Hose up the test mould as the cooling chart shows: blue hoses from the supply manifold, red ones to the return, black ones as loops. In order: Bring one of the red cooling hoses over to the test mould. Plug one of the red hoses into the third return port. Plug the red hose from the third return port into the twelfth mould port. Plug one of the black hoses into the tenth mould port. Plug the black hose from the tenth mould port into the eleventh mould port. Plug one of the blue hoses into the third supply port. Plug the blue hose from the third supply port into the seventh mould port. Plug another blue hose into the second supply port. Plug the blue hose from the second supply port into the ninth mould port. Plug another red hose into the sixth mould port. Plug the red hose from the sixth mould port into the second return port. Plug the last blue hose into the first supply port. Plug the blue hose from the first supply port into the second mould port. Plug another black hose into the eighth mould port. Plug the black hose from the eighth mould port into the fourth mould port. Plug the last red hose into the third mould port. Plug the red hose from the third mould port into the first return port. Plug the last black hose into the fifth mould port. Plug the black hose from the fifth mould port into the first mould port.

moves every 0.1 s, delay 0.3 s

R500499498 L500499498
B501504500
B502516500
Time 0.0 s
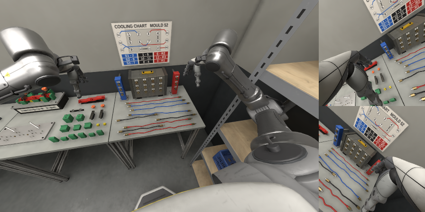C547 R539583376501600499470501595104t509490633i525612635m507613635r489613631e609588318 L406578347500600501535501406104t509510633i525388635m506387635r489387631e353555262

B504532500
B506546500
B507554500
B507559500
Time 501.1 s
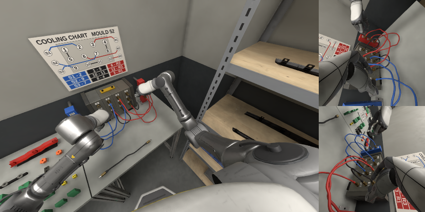C547 R465621382468580550409488461009t517532622i518569624m507547580r489543571e545628311 L420626324462590520468508406009t517467622i518431623m507453580r489456571e379625238

R504502486499505498500 L499527468498484499500
R505503486498505498500 L500527468499485499500
R505502487498505498500 L499527469499485500500
R505502487499505498500 L499526470499484499500
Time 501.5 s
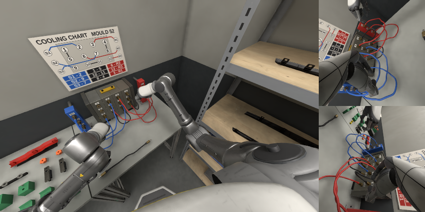C547 R467622377474582550406490468009t517532622i518569624m507547580r489543571e546630308 L420637311461591511489508401009t517467622i518431623m507453580r489456571e385633225

R505503487499505497500 L499525472499485499500
R505503487499506497500e506503496 L499525473499485499500
R506503487498506498500 L500525476499485500500
R506503487498505498500e510502497 L501525480499484500500
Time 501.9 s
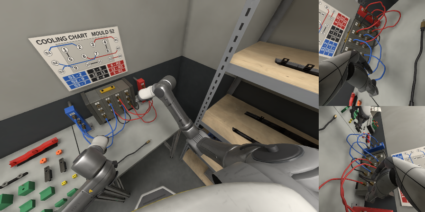C547 R469624372480584550403492475009t517532622i518569624m507547580r489543571e547633304 L420648298461592501512506401009t517467622i518431623m507453580r489456571e393639212

R505503487498505498500 L502525485499484501500
R505503487499505497500 L502525488499484501500
R505503486499505498500 L502525490499484501500
R505503486499505498500 L502525492500484501500e528508494
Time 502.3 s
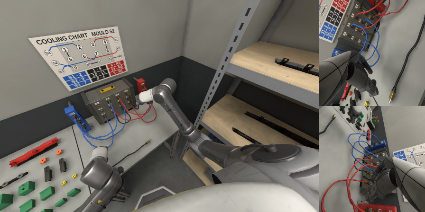C547 R471625367487586550402495483009t517532622i518569624m507547580r489543571e550635302 L420658289463593492533505406009t517467622i518431623m507453580r489456571e401642201

R505502488498504498500 L502522493500486501500e534508492
R505501490499504498500 L502518493500488501500e536507491
R503501492499503498500 L502513494500491500500e530505493
R502501494499502499500 L501509495500494500500e521503495
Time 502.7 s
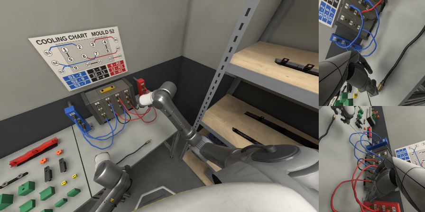C547 R473627362493587549400498490009t517532622i518569624m507547580r489543571e550637299 L420669285465592483554505416009t517467622i518431623m507453580r489456571e411645197

L500505497500497501500
hold
R500499499
hold
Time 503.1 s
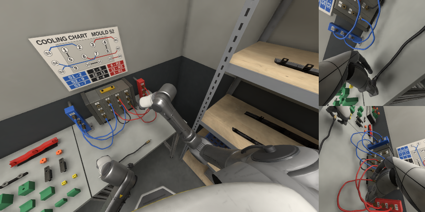C547 R475628359497588548400500495009t517532622i518569624m507547580r489543571e550638297 L421675283468592478565504424009t517467622i518431623m507453580r489456571e423648194

hold
L500500499
L500503499
L500505499
L500506499
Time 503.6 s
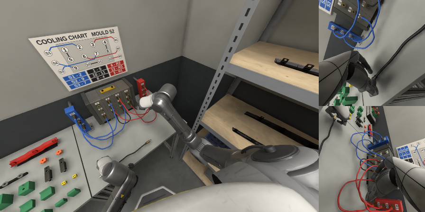C547 R475628358497588548400500495009t517532622i518569624m507547580r489543571e550638297 L421676282467592478565505424009t517467622i518431623m507453580r489456571e424648194

L500505499
L500503499
L500501499
L500501499
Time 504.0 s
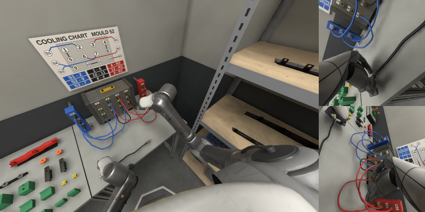C547 R475628358497588548400500495009t517532622i518569624m507547580r489543571e550638297 L421678282467592478565505424009t517467622i518431623m507453580r489456571e424648193

L500501499
L500499499
hold
hold
hold
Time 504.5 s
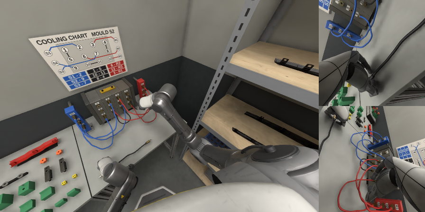C547 R475628359497588548400500495009t517532622i518569624m507547580r489543571e550638297 L420679282467592478565505424009t517467622i518431623m507453580r489456571e423648193

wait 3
L501500499t500497500i500503500
Lt501495500i501504500
L500500499i501505500
Lt501495500i501505500
L500500499t501496500i500504500
Lt501496500i500504500
